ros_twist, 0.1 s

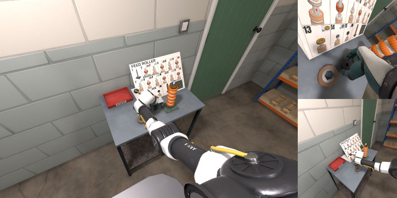R 588 -347 28, 0 0 -100, 42 -91 0, 34, tips 16 23 124, 24 71 125, 6 73 125, -10 41 57, -22 41 51. Base. Head -26 46. Camera 66 -39 753, 61 -31 -73, -45 -90 0

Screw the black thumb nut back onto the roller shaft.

twist: {linear: {x: -0.022, y: 0.002, z: 0.160}, angular: {x: 0.00, y: -0.01, z: 0.23}}
gripper: {position: 0.019}
thumb: {thumb_x: 0.000, thumb_y: 0.000, thumb_z: 0.000}
index: {index_x: 0.000, index_y: 0.000, index_z: 0.000}
middle: {middle_x: 0.000, middle_y: 0.000, middle_z: 0.000}
ring: {ring_x: 0.000, ring_y: 0.000, ring_z: 0.000}
little: {little_x: 0.000, little_y: 0.000, little_z: 0.000}
cmd_vel: {linear: {x: 0.000, y: 0.000}, angular: {z: 0.00}}
head: {pan: 0.00, tilt: 0.00}
